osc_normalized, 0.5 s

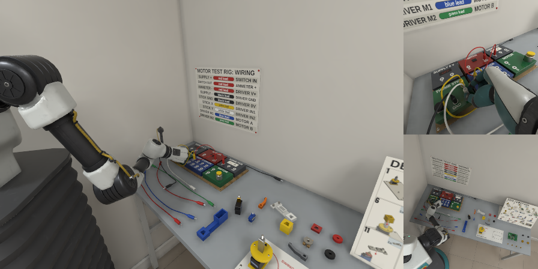R 462 -475 53, 68 -10 -73, -16 -99 -2, 0, tips 17 37 124, 19 56 126, 7 45 63, -10 43 56, -22 42 51. Base. Camera -459 -511 580, 91 -7 -41, -11 -99 -7

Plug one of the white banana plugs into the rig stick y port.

[-0.010, -0.004, 0.048, 0.000, 0.000, 0.000, 1.00, -0.012, -0.115, 0.035, -0.011, 0.105, 0.031, 0.000, -0.003, 0.033, 0.000, -0.020, 0.030, 0.001, -0.009, 0.019, 0.000, 0.000, 0.000]
